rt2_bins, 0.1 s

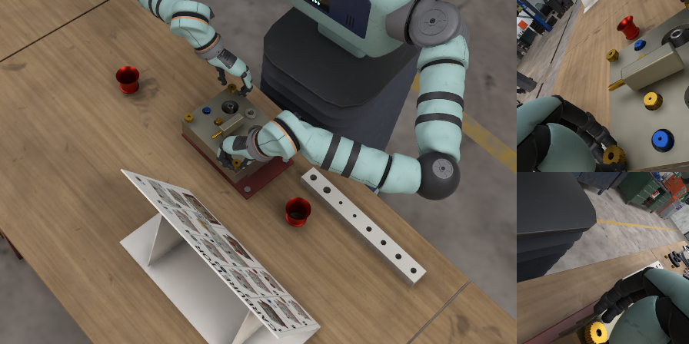R 329 -85 922, -1 0 -100, -26 96 0, 33, tips 13 16 105, 17 63 105, 4 62 105. L 479 55 921, 0 0 -100, -39 92 0, 12, tips 13 -25 104, 18 -52 105, 3 -47 105. Base. Camera 1057 512 2143, -42 -29 -86, -65 76 6

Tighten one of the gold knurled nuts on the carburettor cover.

0 128 128 128 128 128 128 149 128 128 128 128 128 128 128 128 128 128 128 128 128 128 126 255 128 128 128 128 128 128 128 128 128 128 128 128
